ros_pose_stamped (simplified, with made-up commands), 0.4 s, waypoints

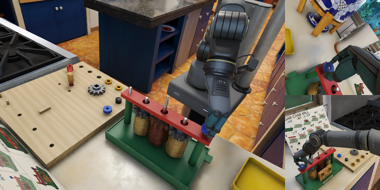R 501 204 168, 0 -1 -100, 85 52 0, 14, tips 12 20 104, 13 57 105, 5 37 53. Base. Camera 846 267 471, -63 -48 -61, -67 74 11
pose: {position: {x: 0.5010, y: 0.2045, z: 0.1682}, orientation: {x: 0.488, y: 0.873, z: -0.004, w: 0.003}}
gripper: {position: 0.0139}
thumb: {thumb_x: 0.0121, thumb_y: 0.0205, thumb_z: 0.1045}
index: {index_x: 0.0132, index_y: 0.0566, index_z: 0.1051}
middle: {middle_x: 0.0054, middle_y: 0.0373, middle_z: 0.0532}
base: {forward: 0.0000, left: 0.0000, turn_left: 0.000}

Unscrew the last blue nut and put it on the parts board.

pose: {position: {x: 0.5015, y: 0.2049, z: 0.1687}, orientation: {x: 0.154, y: 0.988, z: 0.001, w: 0.004}}
gripper: {position: 0.0000}
thumb: {thumb_x: 0.0141, thumb_y: 0.0303, thumb_z: 0.1020}
index: {index_x: 0.0147, index_y: 0.0448, index_z: 0.1018}
middle: {middle_x: 0.0054, middle_y: 0.0369, middle_z: 0.0535}
base: {forward: 0.0002, left: -0.0001, turn_left: 0.000}
